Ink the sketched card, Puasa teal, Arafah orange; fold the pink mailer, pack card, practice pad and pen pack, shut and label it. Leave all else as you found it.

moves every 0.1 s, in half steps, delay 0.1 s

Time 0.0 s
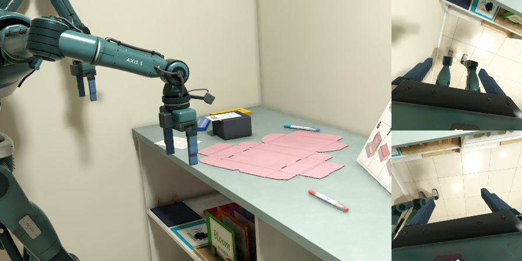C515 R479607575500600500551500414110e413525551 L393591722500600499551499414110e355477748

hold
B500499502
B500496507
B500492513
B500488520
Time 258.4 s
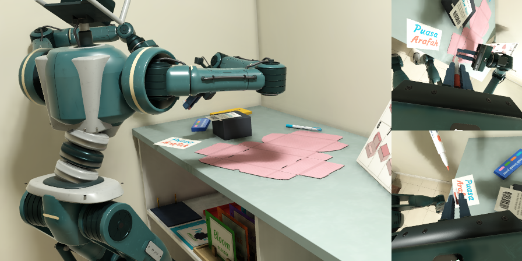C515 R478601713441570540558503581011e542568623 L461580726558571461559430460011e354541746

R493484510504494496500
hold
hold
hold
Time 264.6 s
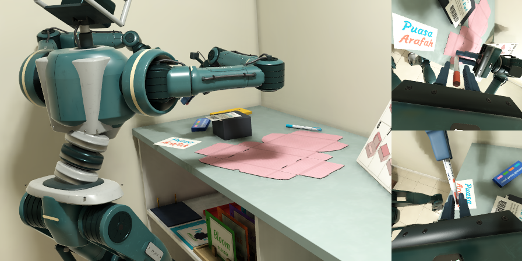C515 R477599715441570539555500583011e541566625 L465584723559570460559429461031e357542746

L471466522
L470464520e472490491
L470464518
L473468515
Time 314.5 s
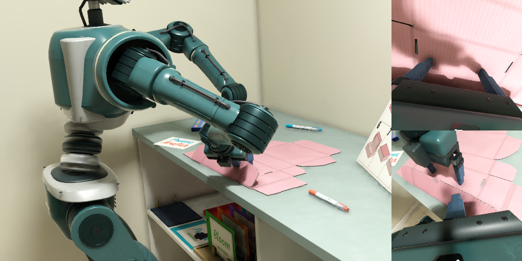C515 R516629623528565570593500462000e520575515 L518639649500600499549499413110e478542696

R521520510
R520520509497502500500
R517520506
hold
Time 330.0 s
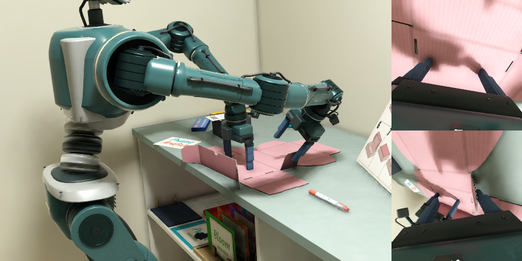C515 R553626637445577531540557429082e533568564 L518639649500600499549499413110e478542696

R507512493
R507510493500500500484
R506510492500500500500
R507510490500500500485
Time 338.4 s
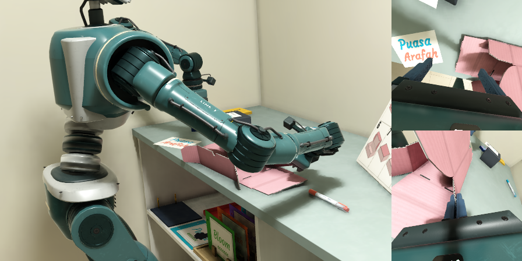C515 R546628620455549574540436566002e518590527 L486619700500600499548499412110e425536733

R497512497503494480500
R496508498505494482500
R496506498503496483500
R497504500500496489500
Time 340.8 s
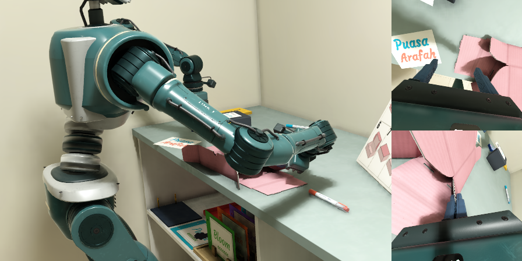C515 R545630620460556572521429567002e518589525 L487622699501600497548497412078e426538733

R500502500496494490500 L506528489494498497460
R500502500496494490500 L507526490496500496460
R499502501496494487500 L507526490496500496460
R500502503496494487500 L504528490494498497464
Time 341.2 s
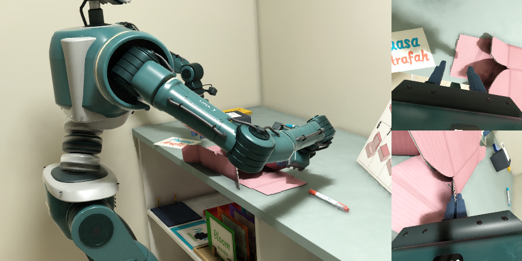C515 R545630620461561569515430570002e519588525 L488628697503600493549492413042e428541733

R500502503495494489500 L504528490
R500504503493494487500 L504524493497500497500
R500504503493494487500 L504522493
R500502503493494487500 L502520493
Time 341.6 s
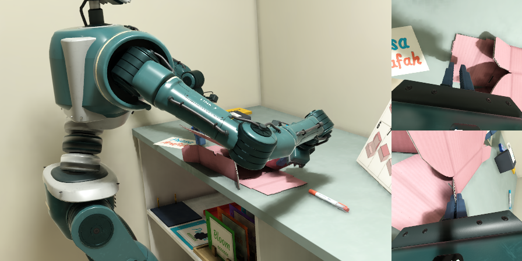C515 R545629620461566565508432573002e520587526 L489634695505599490549489414010e430544733

R499502501495494489500 L503518494
R499504501495494489500 L503518494
R499504501495494489500 L503518494
R499504501495496489500 L503514497e503514500
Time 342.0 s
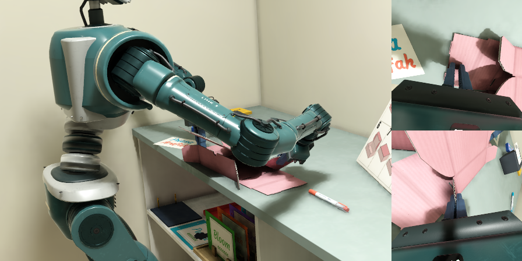C515 R544629620462571560501436577002e521585527 L490638693505599490549489414010e432546733

R500502503497496489500e503492497 L503514497e500520500
Re502492496 L502514496
L502514496497500500500
hold
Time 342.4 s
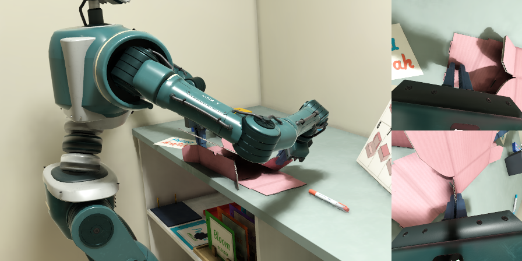C515 R544629620463574557498438578002e522584528 L490638693505599491549490413011e432548733

hold
hold
hold
hold
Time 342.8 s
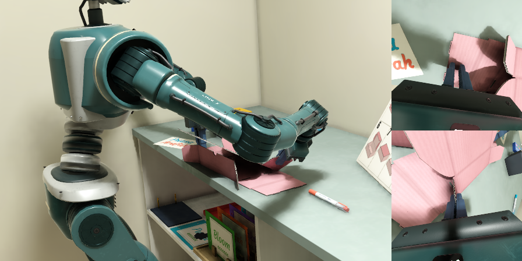C515 R544629620464574557497438578002e522584527 L490639693505599491549490414011e432548733

hold
hold
hold
hold
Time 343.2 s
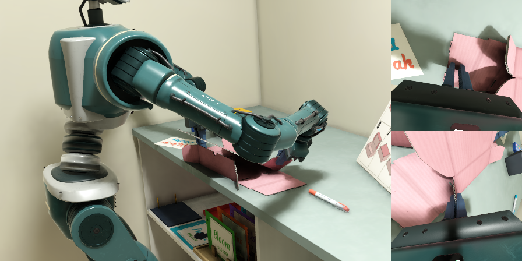C515 R544629620464574557497438578002e522584527 L490638693505599491549490414011e432548733

hold
hold
hold
R503504503504502502500
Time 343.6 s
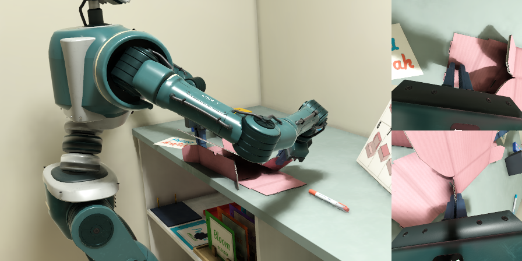C515 R544629620464574557497438578002e522584527 L490638693505599491549490414011e432548733

R503504503507504504500
R501504501510506510500
R503504500511510514500
R503504500511510514500
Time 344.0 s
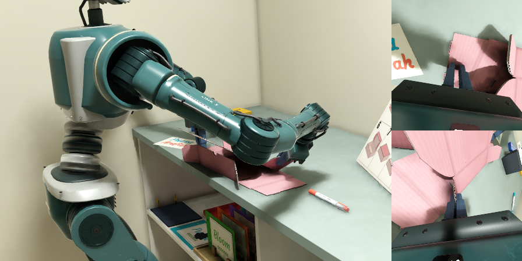C515 R544629620462569562505434575002e520586526 L490639693505599491549490414011e432548733

R504504502510510516500
R504504502508512517500
R504504502505512517500
R506504503504516516500
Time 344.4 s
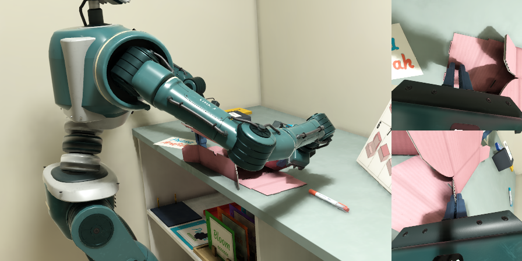C515 R545630620460559570520431570002e518588525 L490638693505599491549490414011e432548733

R507502504500518514500
R507502504497518508500
R507504504496516504500
hold
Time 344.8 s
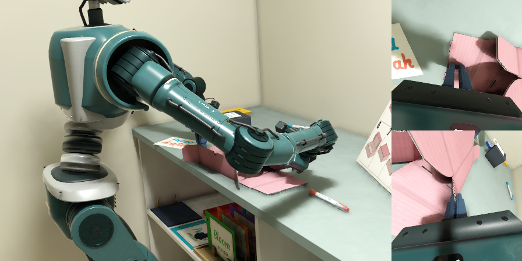C515 R545630619461555574532433567002e517589524 L490638693505599491549490414011e432548733

R504504504497506500500
hold
hold
R504504504496510501504
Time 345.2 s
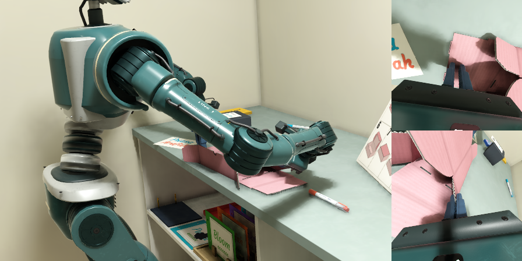C515 R546630619461554575534434566002e517589524 L490638693505599491549490414011e432548733

R507504504493514504500
R507504504488520508500
R507504504488522511500
R507504504490524512500
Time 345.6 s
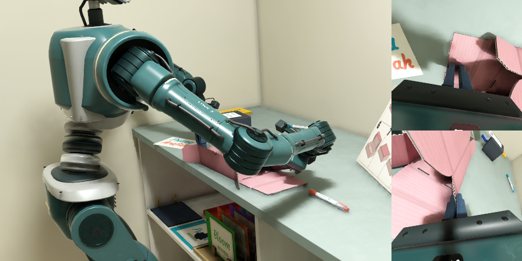C515 R546630620465556575544439566003e517589522 L490638693505599491549490414011e432548733

R508506503488524514500
R508506503486522514500
R508506503484522512500
R507504502483522511500e510482493
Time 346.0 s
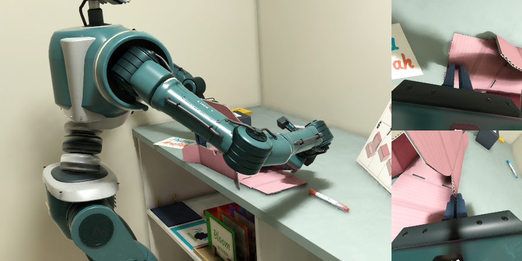C515 R548630620470558576560450562003e517588521 L490638693505599491549490414011e432548733

R506504503481520512500
R506504503480518514500
R506506503480518514500
R506506503478516512500
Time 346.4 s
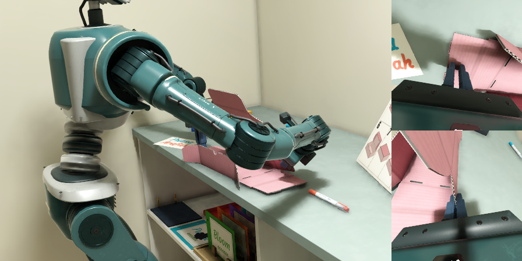C515 R549630620474564572573464558003e519585521 L490638693505599491549490414011e432548733

R506504503478514512500
R506504503480514514500
R506506503478514515500
R504506502478512515500
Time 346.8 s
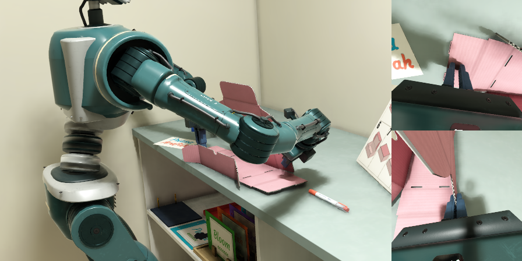C515 R550630620473570566582481554002e522583524 L490638693505599491549490414011e432548733

R504504502477512514500
R504506502478514512500
R503506500478516512500
R500504500480516514500
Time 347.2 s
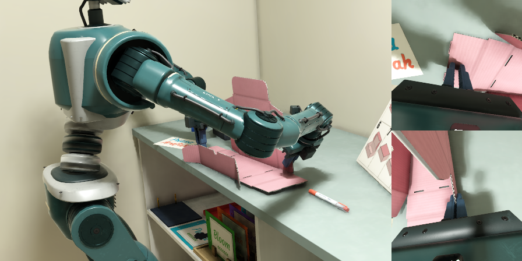C515 R550631620471575559587496549002e524581527 L490638693505599491549490414011e432548733

R500504500481516512500
R500504500484512510500
R501504501489508505500
R501504501491504503500
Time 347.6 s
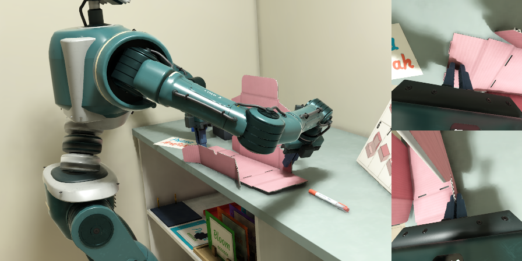C515 R550631620469579553592511538002e525580529 L490638693505599491549490414011e432548733

R501504501494502500500
hold
hold
R499504501496508498500
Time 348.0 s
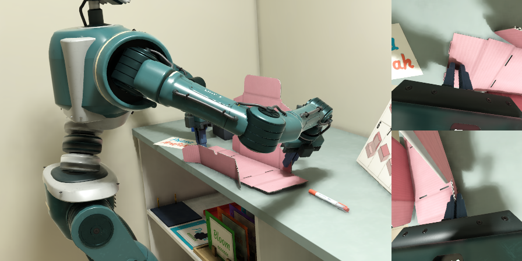C515 R550631620469579553592512536002e525580529 L490638693505599491549490414011e432548733

R494504500494516497500
R490506498493526496500e495488474
R487508498490532496500
R486506500489534497500
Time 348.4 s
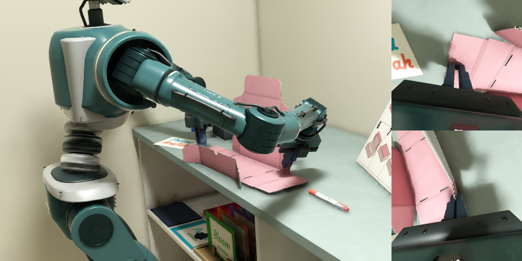C515 R549631620479581555597511520002e524578524 L490638693505599491549490414011e432548733

R486504500487534498500
R486504502489534500500
R486502502490534498500
R486502502490536498500
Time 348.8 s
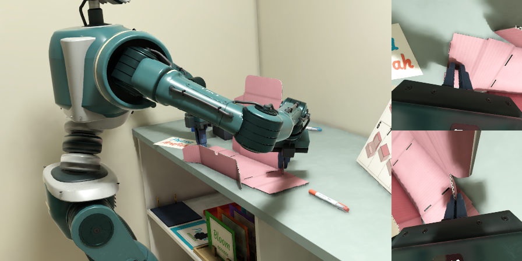C515 R547632620495585553599510492002e522577520 L490638693505599491549490414011e432548733

R486502505492536500500
R486502505493534498500
R486502505493534498500
R487502507493534498500
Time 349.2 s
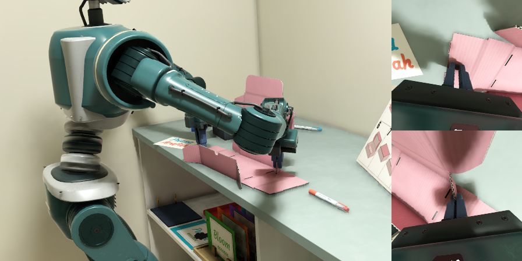C515 R544631620512586549593508464002e522579520 L490638693505599491549490414010e432548733

R488502508494536500500
R488502508494536500500
R490502510494536500500
R490502510494534500500
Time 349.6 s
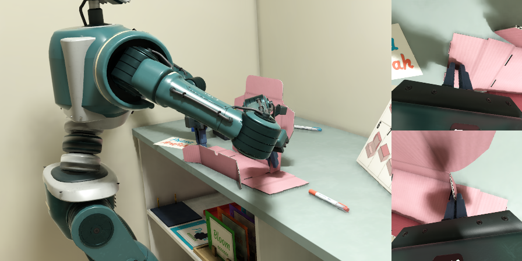C515 R541631622526588541579505439002e522583525 L490638693505599491549490414010e432548733

R491500511494534500500
R493502513494536500500
R493502513496536498500e506518547
R493502513496536498500e504516548
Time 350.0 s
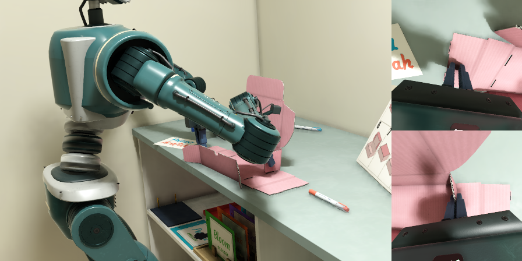C515 R540631624536589529559502419002e523588534 L490638693505599491549490414010e432548733

R494502514496536498500
R494504514496536498500
R495504515496536498500
R495504515497536500500
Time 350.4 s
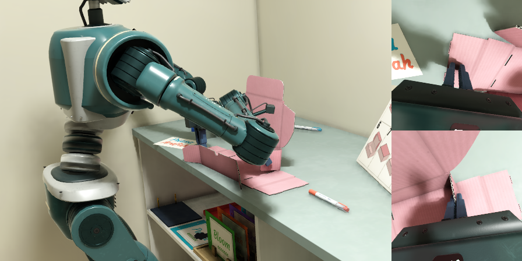C515 R538631626545588514534498406002e522592546 L490638693505599491549490414010e432548733

R498504516497536500500
R498502516497536500500
R500502514497536500500
R501504516497536500500e493506551
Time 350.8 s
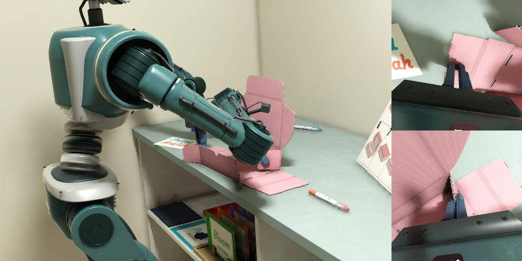C515 R538631629548588498506494400002e520595558 L490638693505599491549490414010e432548733

R501504516497536500500
R502504514497536500500
R502504514497536500500e489500546
R505506514499536499500e505478543
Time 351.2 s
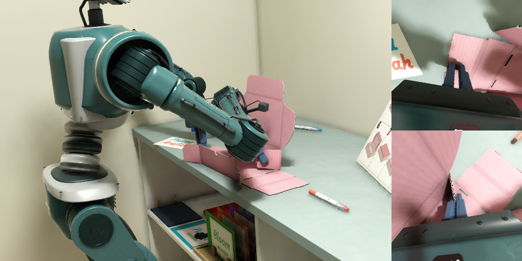C515 R538631631546587481478491403002e518596569 L490638693505599491549489414010e432548733

R505506514499536499500e517462539
R505506511500530500500e516464532
R504504507500520500500e511476520
R503504506501510501500e505488509
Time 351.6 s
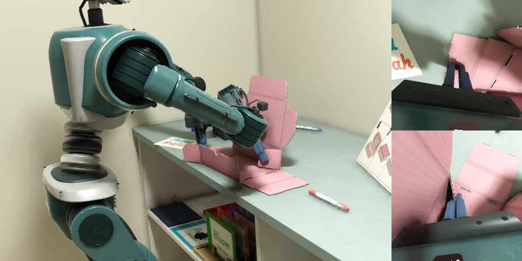C515 R539632634542585469455489411002e521588577 L490638693505599491549489414010e432548733

hold
hold
R500502500504494502500
R499502496506486503500e512490478
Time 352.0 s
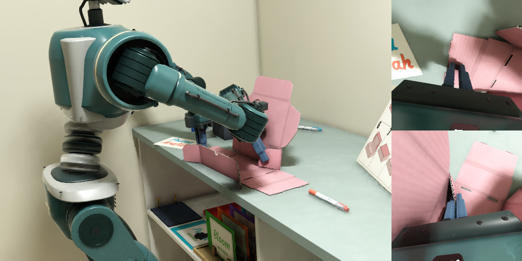C515 R539632634541585468454489412002e522588576 L490638693505599491549489414010e432548733

R499502493504476504500e522480468
R496502490504468504500e522484460
R497502489506464503500
R497502489504464504500
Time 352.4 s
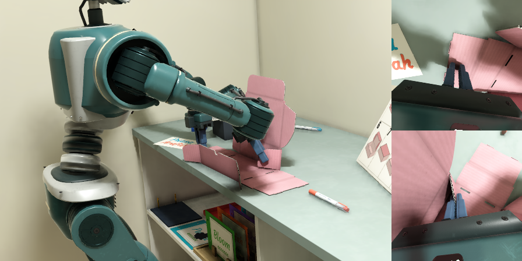C515 R538632632546586479473491404002e526584568 L490638693505599491549489414010e432548733

R499502490504464504500
R500502489504464504500
R500502489504464504500
R502502490504462504500
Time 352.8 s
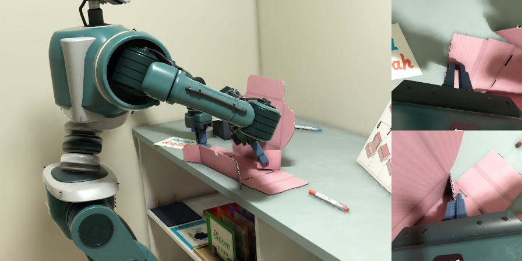C515 R538631629548588495500494400002e528583558 L490638693505599491549489414010e432548733

R502502490504464504500
R504502490504464504500
R504502490504462504500
R504502490504464504500
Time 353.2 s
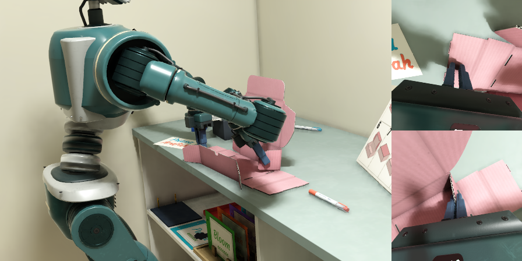C515 R538631627545589510528497404002e529580546 L490638693505599491549489414010e432548733

R506502492504464502500
R506502492504464502500
R506500494503472503500
R504500496501480501500
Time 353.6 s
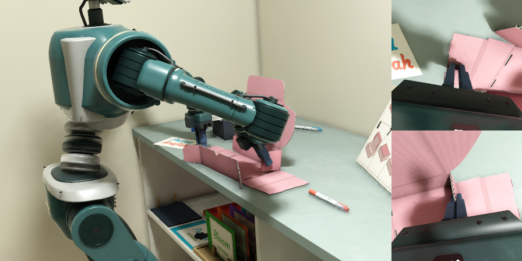C515 R539631624539589525552501415002e529577536 L490638693505599491549490414010e432548733

R503500500501488501500
hold
R500500503
hold
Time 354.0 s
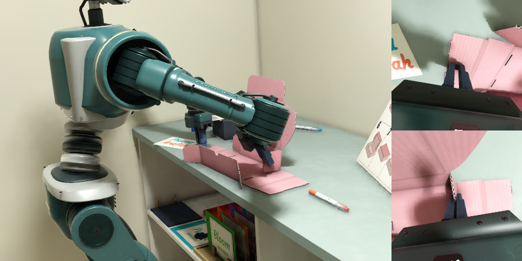C515 R539631624537589528558501418002e529576534 L490638693505599491549489414010e432548733

R500500503500500500522
hold
hold
hold
hold
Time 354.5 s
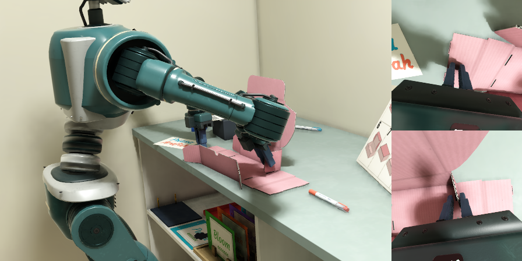C515 R539631624537589528558501418024e529576534 L490638693505599491549489414010e432548733

hold
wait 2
R499496499
R497488497
R496476496
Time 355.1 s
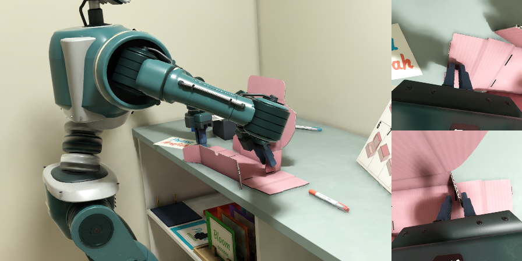C515 R539630624537589528558501418024e529576534 L490638693505599491549489414010e432548733

R493470493499500501500
R488472490496502507500
R482476487491502514500
R479478484488504517500
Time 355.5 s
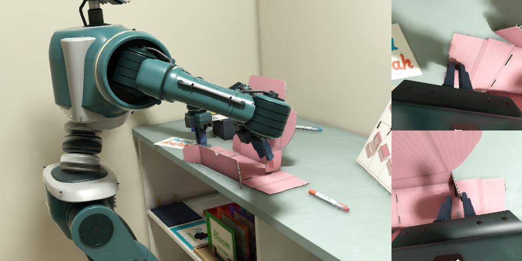C515 R536624622534591525557502418024e530573533 L490638693505599491549489414010e432548733

R476482481487504518500
R481488485488504517500
R487492493490504512500
R494496497496502507500
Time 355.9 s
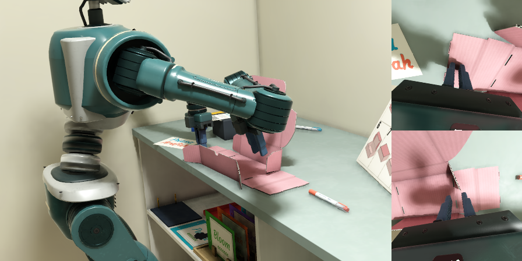C515 R532620618523596516554501416024e531571535 L490638693505599491549489414010e432548733

hold
hold
hold
R493502493497500506476 L502504496497500500489
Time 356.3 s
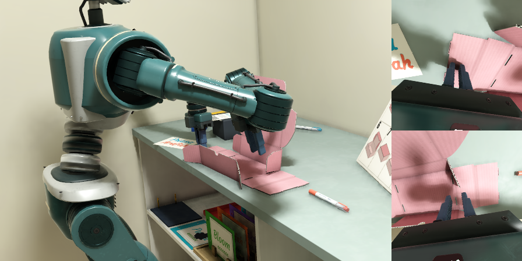C515 R531620618521596516554502416024e531570535 L490638693505599491549489414010e432548733

R485502484496502510500 L504494493
R474500475495504515500 L513482479496500498500
R467498468494504520500 L522470465493500496500
R464498462491504522500 L531476446487500493500
